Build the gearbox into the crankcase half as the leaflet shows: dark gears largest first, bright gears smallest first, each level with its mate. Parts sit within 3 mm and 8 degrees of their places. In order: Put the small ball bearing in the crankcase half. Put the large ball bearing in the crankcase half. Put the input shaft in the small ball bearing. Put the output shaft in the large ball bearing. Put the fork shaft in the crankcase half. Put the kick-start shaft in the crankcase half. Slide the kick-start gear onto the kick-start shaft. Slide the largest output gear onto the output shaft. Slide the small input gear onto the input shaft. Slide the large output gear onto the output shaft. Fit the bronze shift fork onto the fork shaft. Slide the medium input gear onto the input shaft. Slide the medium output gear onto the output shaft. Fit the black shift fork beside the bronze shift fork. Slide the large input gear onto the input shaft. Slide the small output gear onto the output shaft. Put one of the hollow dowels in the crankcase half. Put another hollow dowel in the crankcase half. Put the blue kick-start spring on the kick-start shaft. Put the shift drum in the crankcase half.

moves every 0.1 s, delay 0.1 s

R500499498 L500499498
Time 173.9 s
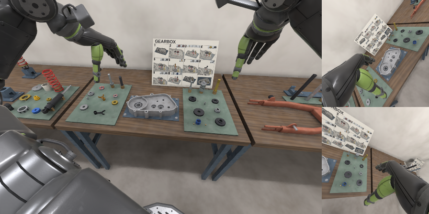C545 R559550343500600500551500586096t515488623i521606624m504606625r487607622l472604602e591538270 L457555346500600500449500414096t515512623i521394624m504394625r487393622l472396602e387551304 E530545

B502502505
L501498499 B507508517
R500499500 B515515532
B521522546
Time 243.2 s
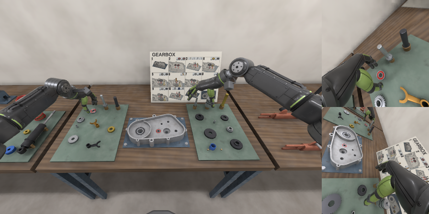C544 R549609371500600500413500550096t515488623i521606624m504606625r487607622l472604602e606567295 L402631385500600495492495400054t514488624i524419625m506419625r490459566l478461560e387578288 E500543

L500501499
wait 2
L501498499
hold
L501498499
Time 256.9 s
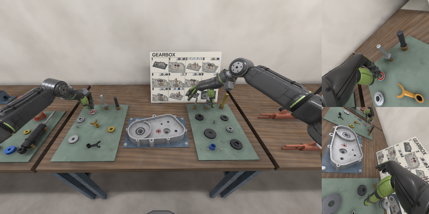C543 R550606369500600500413500549096t515488623i521606624m504606625r487607622l472604602e607564294 L403625379500600497492497400000t515458624i524449626m506449625r490460566l479461559e386574282 E500543

Lt501494498i499502499m500500499l501500499
L499499500t500510501i500488501m501487501r500500501l500500501
L499500500t500525501i501477501m501476501r500500502l500500502
L499502500t500529501i501476501m500474501
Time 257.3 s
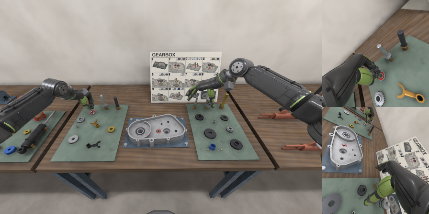C543 R550606369500600500413500549096t515488623i521606624m504606625r487607622l472604602e607564294 L403625379500600497492497400004t515461624i524444626m506442625r491460564l479461558e386574282 E500543

L500504500t500520500i500481499r500500502l500500501
L500504499i499490499
L500504499
L500505499
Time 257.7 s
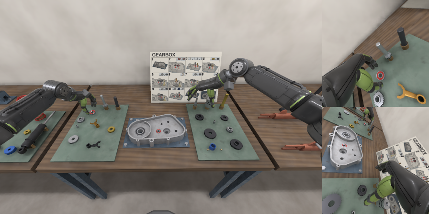C543 R550606369500600500413500549096t515488623i521606624m504606625r487607622l472604602e607564294 L403627379500600497492497400051t515486625i524421626m506420626r491460566l479461559e386575282 E500543

L501506499
L501507499
L500506499
L500506499t500498500i500501500m500502500
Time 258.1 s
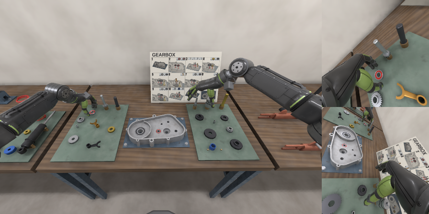C543 R550606369500600500413500549096t515488623i521606624m504606625r487607622l472604602e607564294 L403631379500600497492497400052t515487624i524420626m506420626r491460566l479461559e386576282 E500543

L500504499t500496500i500502500m500502499r499500499
L500503499t500491499i500504500m500504499r499500498l500500499
Lt500496500i500502500r500500499l500501500
Lt500501500m501500500r500500501l500500501
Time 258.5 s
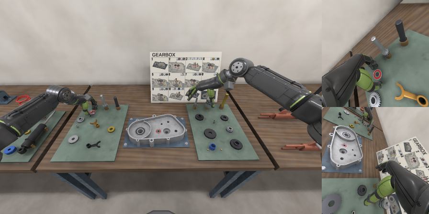C543 R550606369500600500413500549096t515488623i521606624m504606625r487607622l472604602e607564294 L403633379500600497492497400043t515481624i524423626m506423625r490460565l479461559e387577282 E500543

Lt500497501i500505500m500504501r500500501l500500501
Lt500496500m500504500
Li500506500m500505500
Lt500495500i500506500m500505500
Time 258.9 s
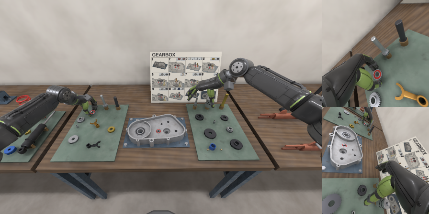C543 R550606369500600500413500549096t515488623i521606624m504606625r487607622l472604602e607564294 L403633379500600497492497400036t515478625i524427626m506427625r490460566l479461560e387577282 E500543

Lt500496500i500506500m500505500
Lt500496500i500506500m500505500
Lt500497499i500502499m500501499
Lt501491498i499504499m500503499r500500498l500500498
Lt501485496i499506498m500505498r500500497l501500497
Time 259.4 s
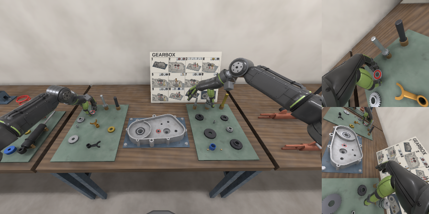C543 R550606369500600500413500549096t515488623i521606624m504606625r487607622l472604602e607564294 L403633379500600497492497400030t515476625i524432626m506431626r490460566l479461560e387577282 E500543

Lt501485496i499507498m500506498r500500497
Li499508498m500507497r500500497l501499497
Lm500507498r500500497
Lr500500497l500500498
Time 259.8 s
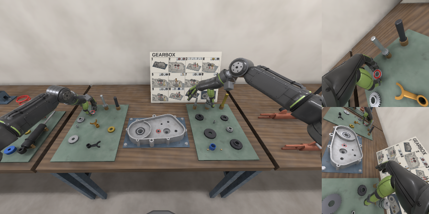C543 R550606369500600500413500549096t515488623i521606624m504606625r487607622l472604602e607564294 L402633379500600497492497400028t515474624i524432625m506432625r490460563l479461556e387577282 E500543

Lt501486497r500500497l500500498
hold
Lr500499497l500499498
hold
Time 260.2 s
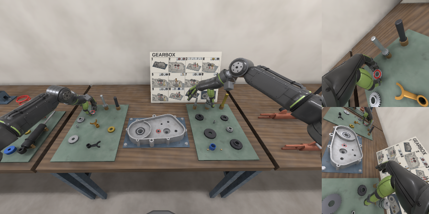C543 R550606369500600500413500549096t515488623i521606624m504606625r487607622l472604602e607564294 L402633379500600497492497400028t515474624i524432625m506432625r490460559l479460554e387577282 E500543

L501498499
L501497499r500499499l500499499
L500495500
L500493500
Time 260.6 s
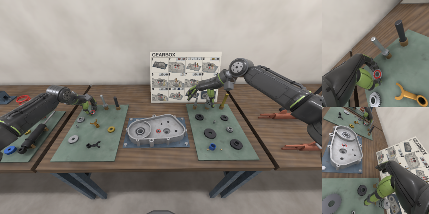C543 R550606369500600500413500549096t515488623i521606624m504606625r487607622l472604602e607564294 L403633379500600497492497400028t515474624i524432625m506432625r490459557l478459552e387577282 E500543

L500492498t501487497i499507499m500506498r500499499l500500499
L500489497t501489497i499507499
L500485494r499499499e495492497
L502485493i499506498m499505498
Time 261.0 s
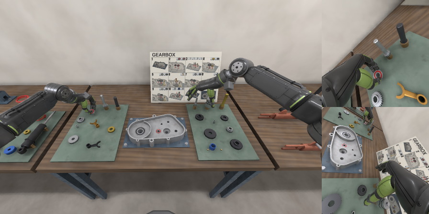C543 R550606369500600500413500549096t515488623i521606624m504606625r487607622l472604602e607564294 L402630379500600497492497400021t515470624i524435625m507435624r490458556l478459551e386576281 E500543

L501490495t502487496i499507498m499506498
hold
L501498499
hold
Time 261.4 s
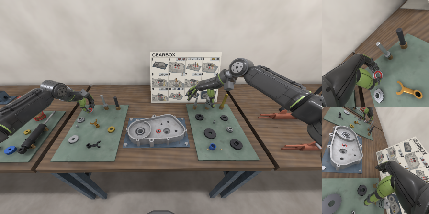C543 R550606370500600500413500549096t515488623i521606624m504606625r487607622l472604602e607564294 L403626377500600497492497400020t515470624i524436625m506435624r490458556l478459551e384574280 E500543

hold
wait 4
L500502499
L500505499
L501507500
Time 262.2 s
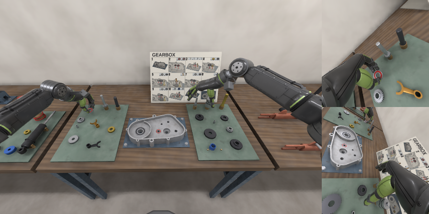C543 R550606369500600500413500549096t515488623i521606624m504606625r487607622l472604602e607564294 L403626377500600497492497400020t515470624i524436625m506435624r490458556l478459551e384574280 E500543

L501507500
L501507499
L500506499
L500505499
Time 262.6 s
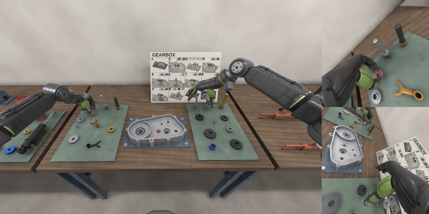C543 R550606369500600500413500549096t515488623i521606624m504606625r487607622l472604602e607564294 L403630377500600497492497400020t515471624i524436625m506435624r490458556l478459551e385575280 E500543

L500503499
L501502499
L501503499
hold
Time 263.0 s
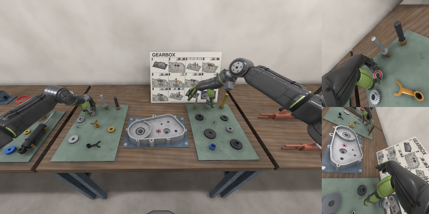C543 R550606369500600500413500549096t515488623i521606624m504606625r487607622l472604602e607564294 L403632378500600497492497400020t514470624i524436625m506435624r490458556l478459551e385576280 E500543

Lt502490498i499505499m500505499
Lt501497500i500502500m500502500
Lt500501500i500499500m500499500
Lt500503500i500497500m500496500
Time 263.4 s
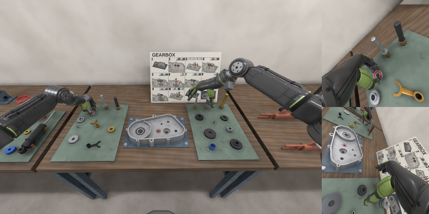C543 R550606370500600500413500549096t515488623i521606624m504606625r487607622l472604602e607564294 L403632378500600497492497400021t514471624i524435625m506435625r490458556l478459551e385576281 E500543

Lt500505500i500495500m500495500
Lt501516500i500487500m500487500r500500503l501501504
Lt501519501r500501503l500501503
Lt502518500r500502507l501502506
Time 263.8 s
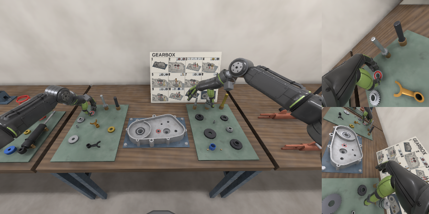C543 R550606370500600500413500549096t515488623i521606624m504606625r487607622l472604602e607564294 L403632378500600497492497400032t514475623i524429625m506428625r490458556l478459552e385576281 E500543

Lt501507500r500500504l500501503
Lt500498500r500500504l500500503
Ll500500502
L500496499t500496500r500500502l501501502
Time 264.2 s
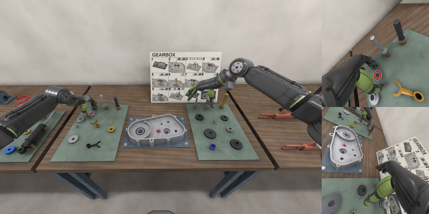C543 R550606369500600500413500549096t515488623i521606624m504606625r487607622l472604602e607564294 L403633377500600497492497400054t515490624i524421625m506421625r490459563l478460557e385576280 E500543

L500493499r500500502l501500501
L501489498l501500501
L501488498r500501501
Ll500500501
